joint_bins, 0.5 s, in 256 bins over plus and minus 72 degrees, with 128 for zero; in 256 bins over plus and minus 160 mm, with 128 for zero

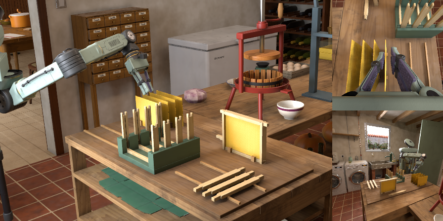R joints 39 116 -87 92 -97 105 110, 806 -22 1023, 29 -49 -82, -87 -49 -2, 16. Torso joints 615. Base. Camera 578 -2023 1583, 14 94 -31, 99 -16 -5

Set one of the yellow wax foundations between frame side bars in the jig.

124 123 122 132 125 125 136 35 128 128 128 128
